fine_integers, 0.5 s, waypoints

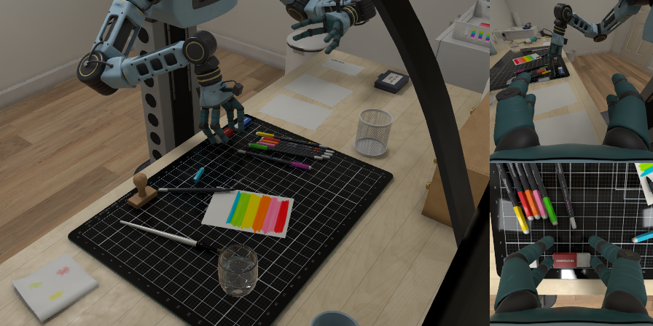R 446 -350 49, 36 0 -93, 1 -100 0, 48, tips 19 -32 131, 19 32 131, -19 37 132, -19 -37 132. L 438 55 159, -24 -95 -20, -97 26 -4, 112, tips 19 66 131, 19 -66 131, -19 -66 131, -19 66 131. Camera 1101 -1154 746, -47 64 -61, 80 60 1
44563,-35034,4886,30890,217,5683,4837,1857,-3225,13129,1857,3231,13125,-1857,3720,13168,-1857,-3654,13175,43832,5547,15923,11164,-15096,9697,11170,1856,6612,13103,1857,-6615,13100,-1857,-6615,13100,-1857,6616,13100

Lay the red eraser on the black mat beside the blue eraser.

43603,-34524,2963,30997,111,5510,4894,1857,-3247,13132,1857,3272,13129,-1857,2018,12909,-1857,-2104,12913,43870,5568,15867,11173,-15095,9705,11170,1856,6612,13103,1857,-6616,13100,-1857,-6616,13100,-1857,6616,13100
